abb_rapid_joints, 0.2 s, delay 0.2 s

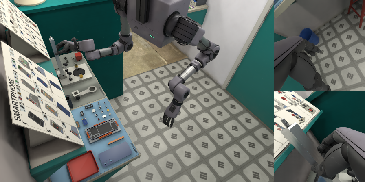R joints -14 6 119 -55 -66 137, 430 -426 1091, 88 -24 -42, -26 -97 2, 18, tips 15 28 124, 22 61 125, 5 61 125, -12 43 55, -28 40 51. L joints -57 7 126 0 -51 0, 82 305 826, -33 10 -94, -94 8 34, 96, tips 15 12 123, 26 -105 124, 5 -106 125, -16 -106 122, -40 -102 103. Torso joints 569. Base. Camera 793 649 1857, -49 -47 -73, -72 69 5
T_ROB_R: MoveAbsJ [-13.9,6.0,119.2,-55.4,-66.3,137.0], vmax, fine, tool0;
T_ROB_R: g_MoveTo 17.9;
T_ROB_R: Set_thumb [15.0,28.3,124.0];
T_ROB_R: Set_index [21.7,61.4,125.3];
T_ROB_R: Set_middle [5.0,61.0,124.9];
T_ROB_R: Set_ring [-11.8,42.8,55.5];
T_ROB_R: Set_little [-27.7,40.1,50.5];
T_ROB_L: MoveAbsJ [-57.4,7.0,126.0,-0.3,-51.4,0.0], vmax, fine, tool0;
T_ROB_L: g_MoveTo 96.0;
T_ROB_L: Set_thumb [15.0,12.0,123.1];
T_ROB_L: Set_index [25.9,-105.4,124.4];
T_ROB_L: Set_middle [5.0,-106.2,125.3];
T_ROB_L: Set_ring [-16.1,-106.4,121.7];
T_ROB_L: Set_little [-39.7,-102.0,103.2];
Set_torso [569.2];
Set_base [0.0,0.0,0.0];

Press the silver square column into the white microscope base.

T_ROB_R: MoveAbsJ [-13.9,5.9,118.7,-55.6,-66.0,137.4], vmax, fine, tool0;
T_ROB_R: g_MoveTo 2.8;
T_ROB_R: Set_thumb [17.0,58.3,112.0];
T_ROB_R: Set_index [20.7,45.8,119.5];
T_ROB_R: Set_middle [5.0,45.5,117.0];
T_ROB_R: Set_ring [-11.6,42.6,55.6];
T_ROB_R: Set_little [-27.5,40.0,50.7];
T_ROB_L: MoveAbsJ [-57.4,7.0,126.0,-0.3,-51.4,-0.1], vmax, fine, tool0;
